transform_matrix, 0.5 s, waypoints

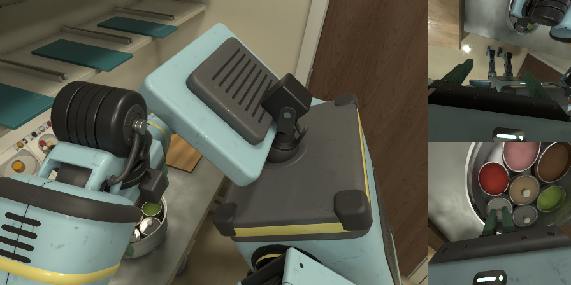R 452 109 924, 0 0 -100, -8 -100 0, 13. L 308 218 1206, 0 -21 -98, -2 -98 21, 110. Base. Camera 129 464 1582, 22 -75 -63, -95 -31 4
right matrix: 0.997 -0.077 0.001 0.452 -0.077 -0.997 0.000 0.109 0.001 0.000 -1.000 0.924; gripper: 0.013
left matrix: 1.000 -0.019 0.005 0.308 -0.018 -0.977 -0.211 0.218 0.009 0.210 -0.978 1.206; gripper: 0.110
base: 0.000 0.000 0.000

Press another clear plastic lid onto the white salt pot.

right matrix: 0.997 -0.077 0.001 0.451 -0.077 -0.997 0.000 0.109 0.001 0.000 -1.000 0.923; gripper: 0.007
